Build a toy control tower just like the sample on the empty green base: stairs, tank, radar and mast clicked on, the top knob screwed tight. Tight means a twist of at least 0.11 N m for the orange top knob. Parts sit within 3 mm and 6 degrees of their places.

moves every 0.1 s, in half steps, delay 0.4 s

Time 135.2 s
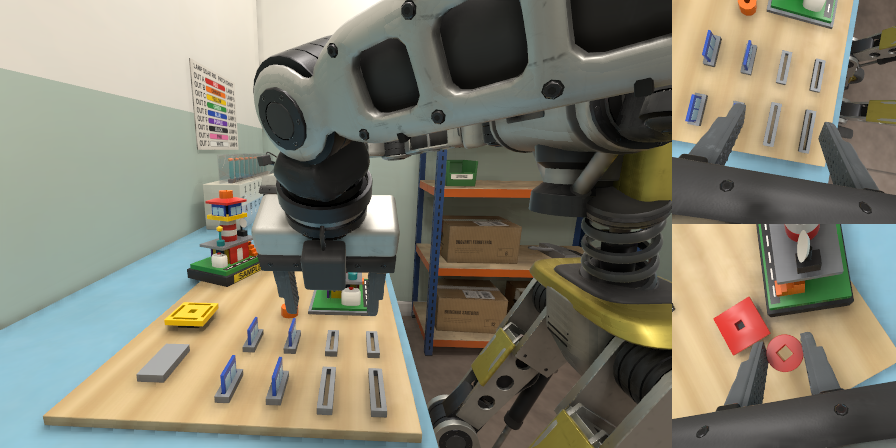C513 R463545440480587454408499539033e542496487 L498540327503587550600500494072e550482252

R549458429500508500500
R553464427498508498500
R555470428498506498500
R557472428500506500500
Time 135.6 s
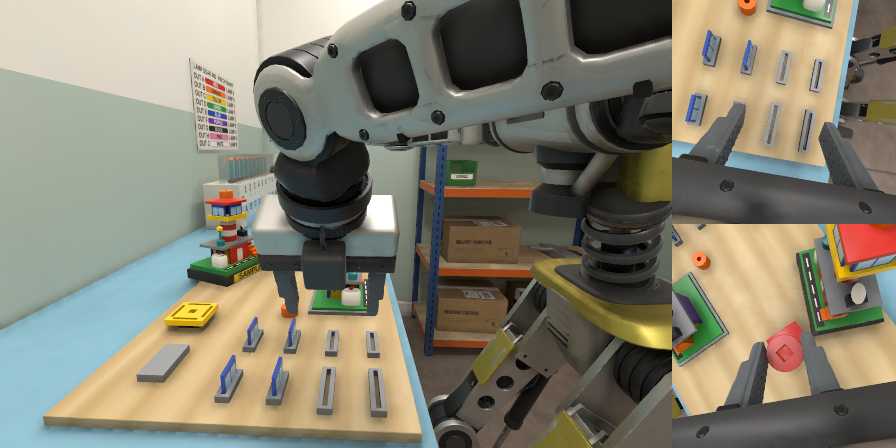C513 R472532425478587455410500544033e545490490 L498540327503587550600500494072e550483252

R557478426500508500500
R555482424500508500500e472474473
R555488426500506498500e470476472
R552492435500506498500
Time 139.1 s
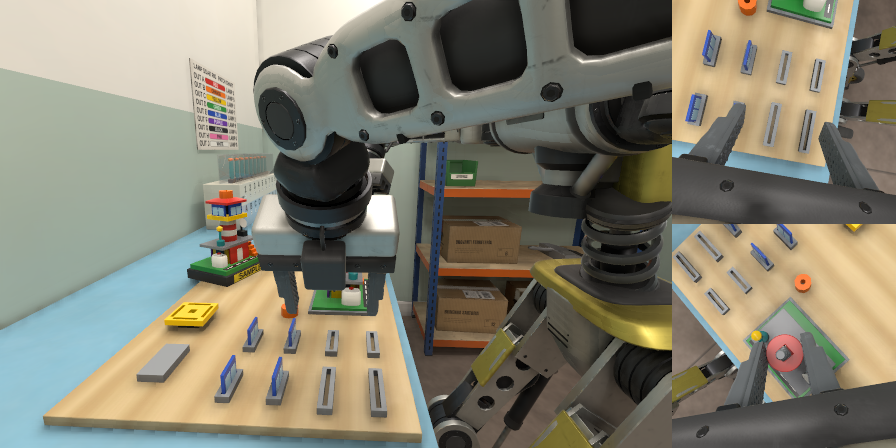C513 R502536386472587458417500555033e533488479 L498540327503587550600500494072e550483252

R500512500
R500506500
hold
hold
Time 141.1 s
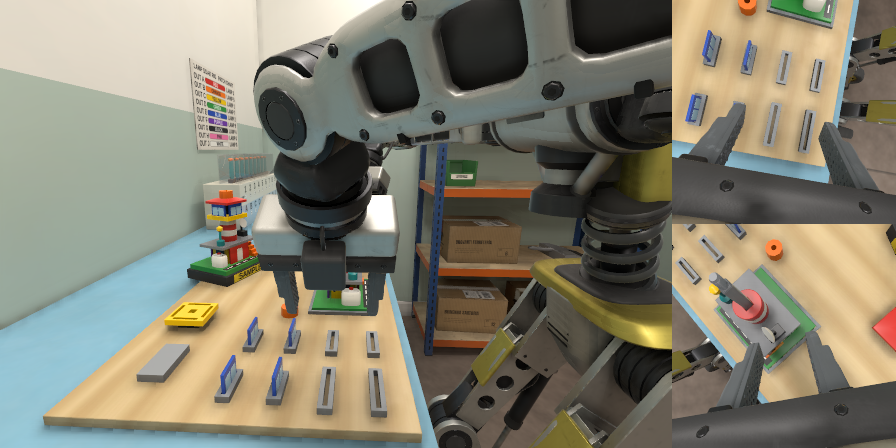C513 R504539406472586458417500555042e548489492 L498540327503587550600500494072e550482252

R492524598
R492530596500498500500
R489536588
R482544577
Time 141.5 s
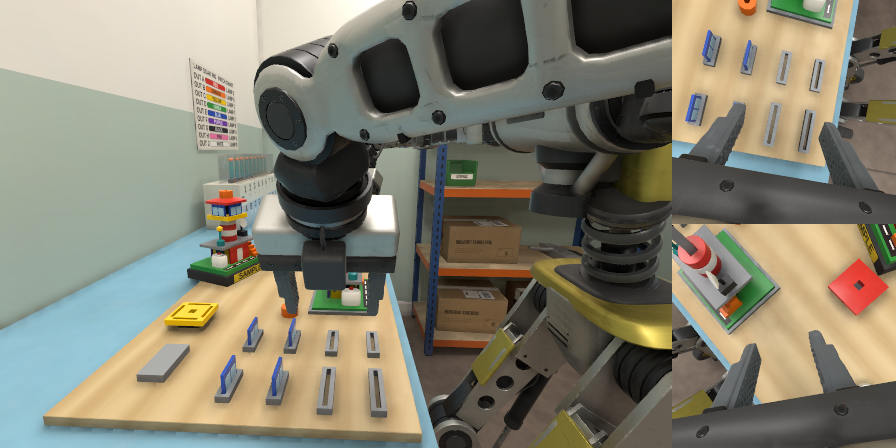C513 R503541427472587458416500555048e566489502 L498540327503587550600500494072e550482252

R477550557
R476550535
R482538518e479502497
R491524505
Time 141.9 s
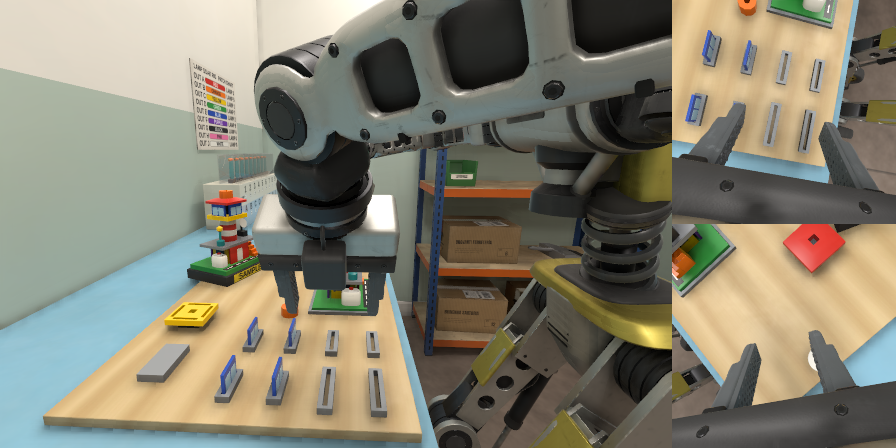C513 R501549448473586458416500554048e578489505 L498540327503587550600500494072e550482252

R494510501
hold
hold
hold
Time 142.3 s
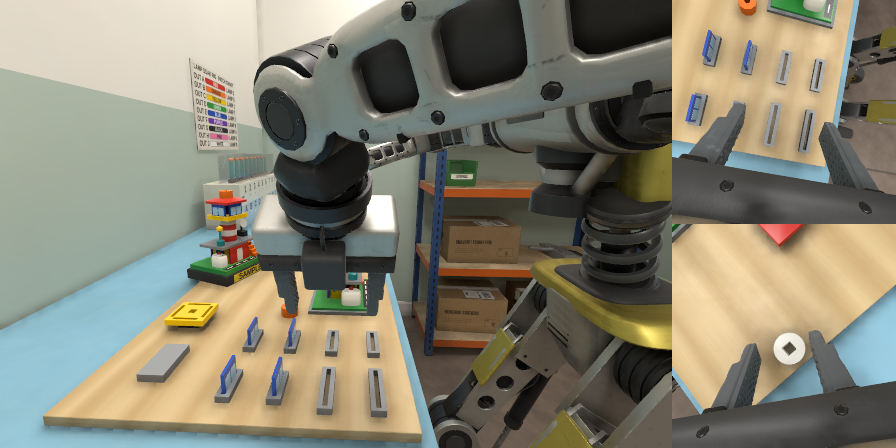C513 R497558455473587458416500554048e576490504 L498540327503587550600500494072e550483252

R500504498
R498510498
R499518496
R499522496
R500518498
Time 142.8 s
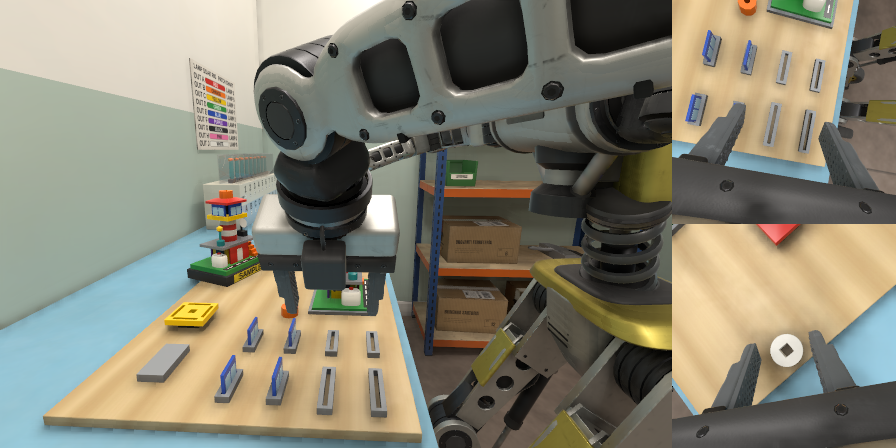C513 R496559455473587458416500554048e575490504 L498540327503587550600500494072e550483252

R500512500500498500500
hold
hold
hold
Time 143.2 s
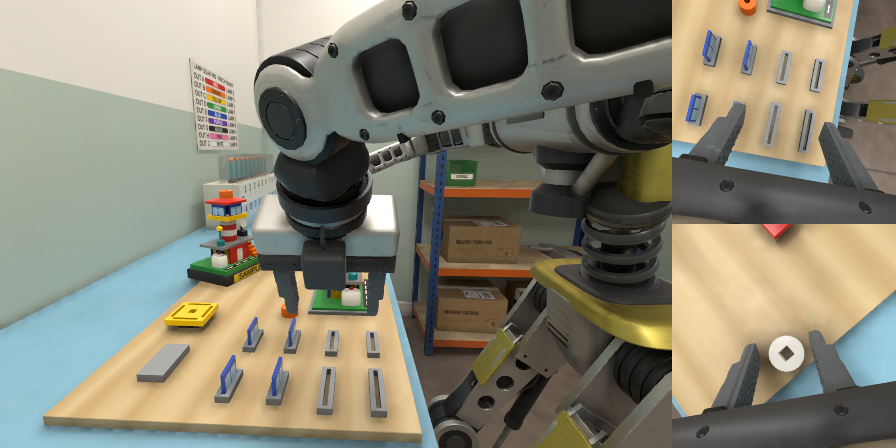C513 R496563454473587458416500554048e574491504 L498540327503587550600500494072e550483252

R500500500500500500460
R500500500500500500460
R500500500500500500467
hold
R500498500
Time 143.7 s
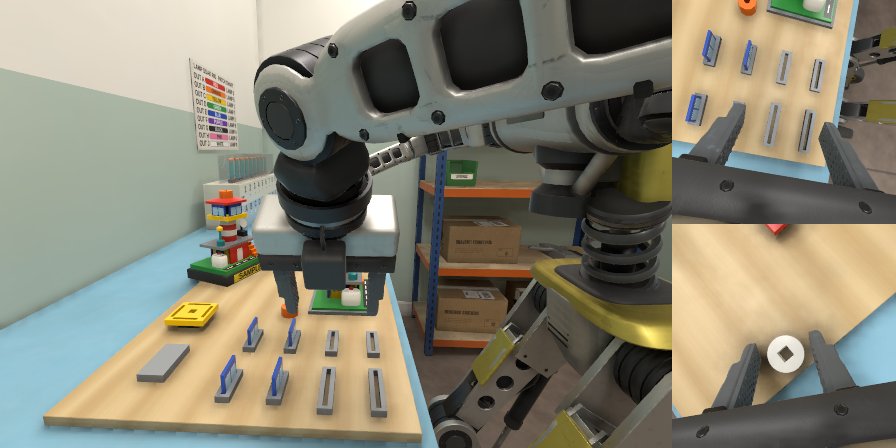C513 R496564454473587458415500553048e574492503 L498540327503587550600500494072e550483252

R500494498
R499480496
R501464492
R499446480
R499432464
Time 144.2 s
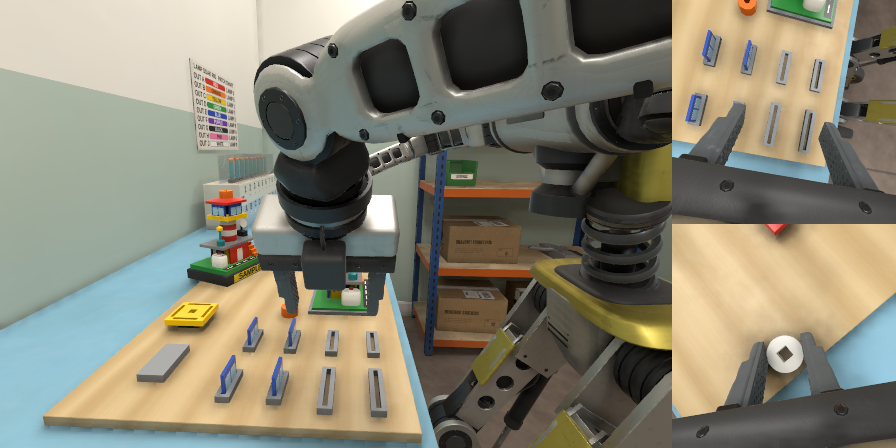C513 R496564454473587458415500553033e574492503 L498540327503587550600500494072e550483252

R501424447
R504422433
R506426425
R508436420
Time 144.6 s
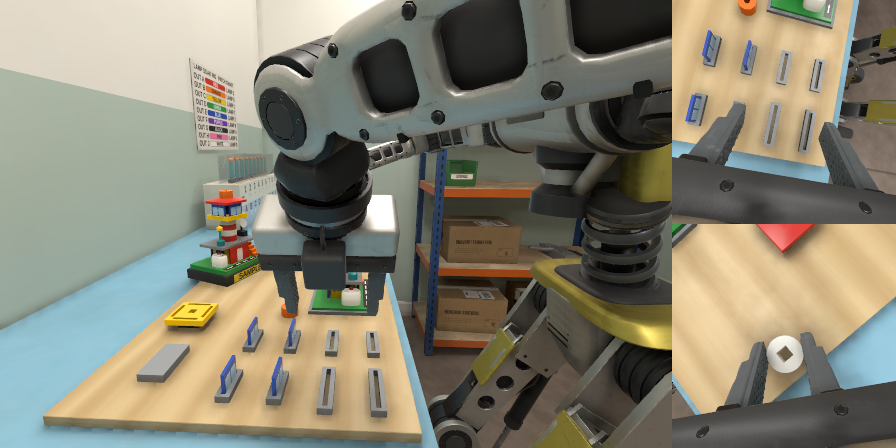C513 R496556452473587458415500553033e574490504 L498540327503587550600500494072e550483252

R510444418
R510448420e451480482 Le500502500
R510452418e447476479
R507456412e435476468
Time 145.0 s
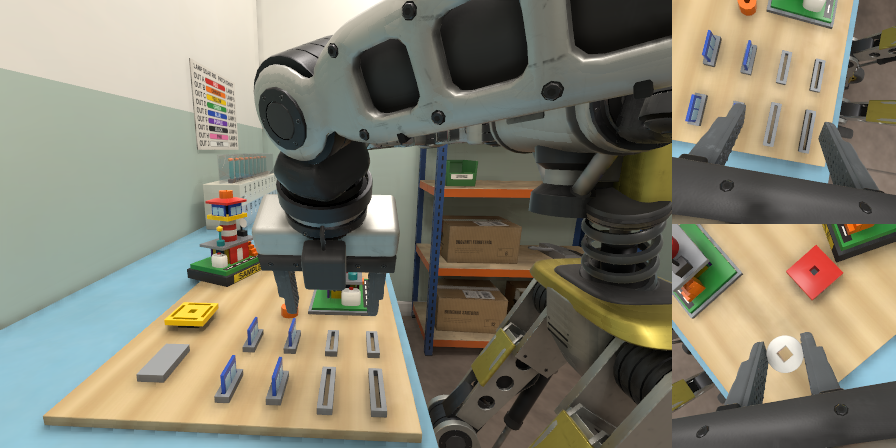C513 R497539438473587458415499553033e570487503 L498540327503587550600500494072e550483252

R506464408
R510470406
R512478408
R511486410
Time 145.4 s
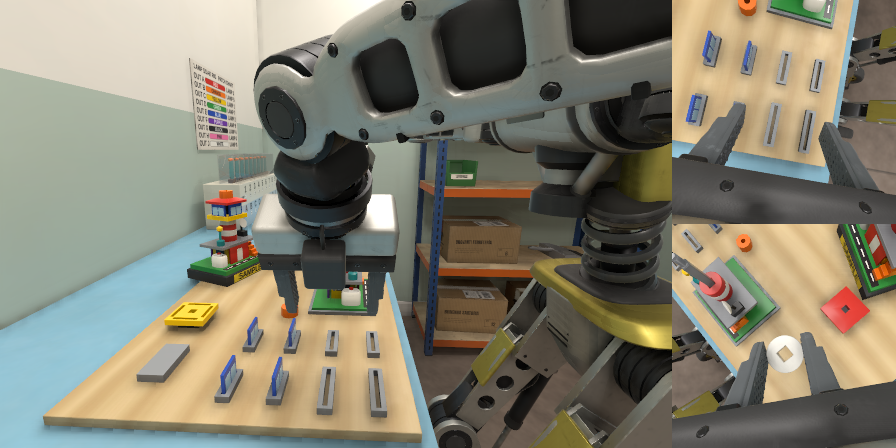C513 R499528420473587458415500553033e559483499 L498540327503587550600500494072e550483252

R508496424
R505506447
R504510469
R502510486
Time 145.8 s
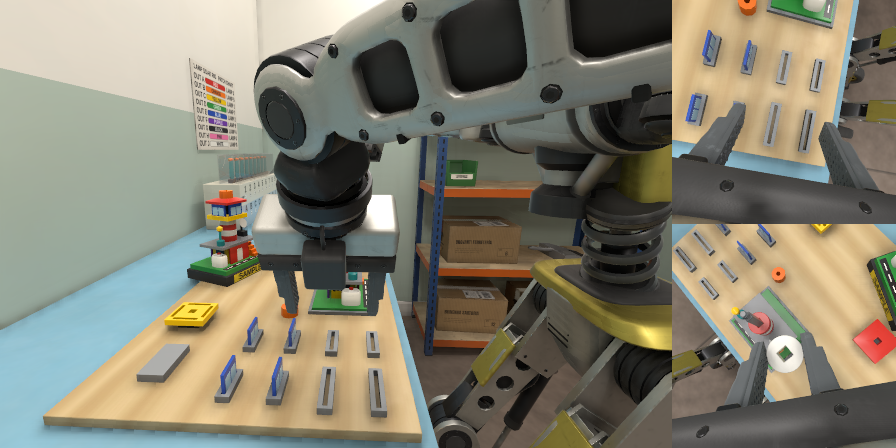C513 R501521399473587458415500553033e543479489 L498540327503587550600500494072e550483252

R501508496
R500508500
R500506500
R500504500
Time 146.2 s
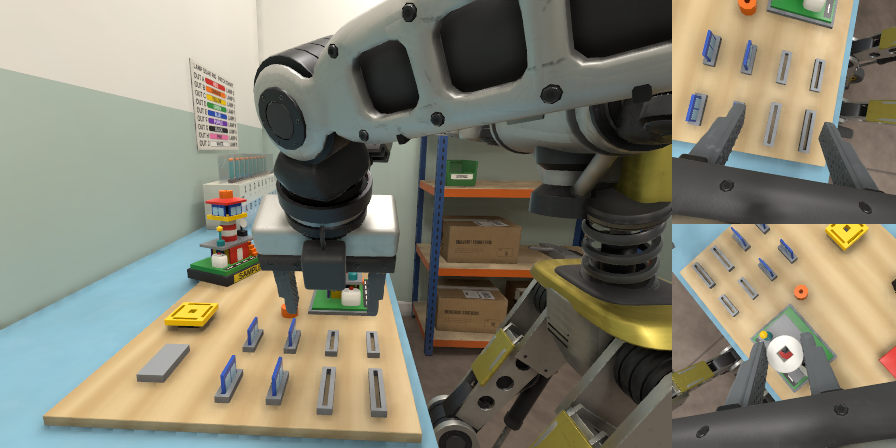C513 R502521387473587458415500553033e534478480 L498540327503587550600500494072e550483252

R502502500
hold
hold
hold
